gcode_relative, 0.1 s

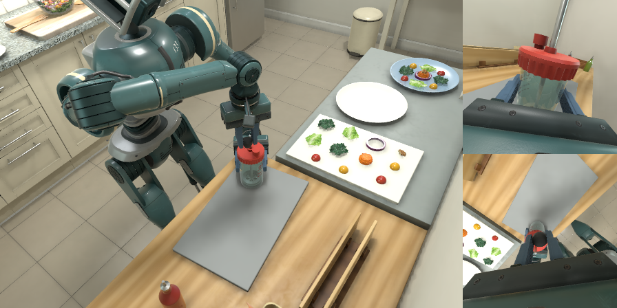R 434 -59 1118, 0 0 -100, -63 -78 0, 27. L 404 -1 947, 53 -85 0, -85 -53 0, 71. Base. Camera 791 -590 1715, -43 56 -71, 83 55 -7

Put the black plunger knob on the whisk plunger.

T1 G91 G1 X-8.6 Y14.3 Z0.9 A0.0 B0.0 C0.0 S0.0
T2 G91 G1 X0.0 Y0.0 Z0.0 A0.0 B0.0 C0.0 S55.0
